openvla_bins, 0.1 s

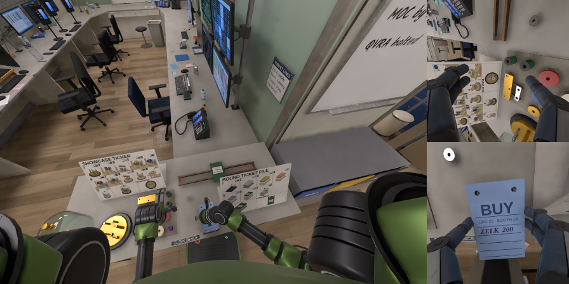R -32 415 810, -4 43 90, 97 -20 14, 82, tips 0 -49 145, 12 50 147, -12 50 147. L -268 317 774, -13 -14 98, 13 98 15, 98, tips 0 58 145, 12 -57 146, -12 -57 147. Base. Camera 989, 0 -59 -81

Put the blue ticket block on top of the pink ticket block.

128 129 129 128 128 128 137 128 128 128 128 128 128 128 128 128 128 128 128 128 128 128 199 128 128 128 128 128 128 128 128 128 128 128 128
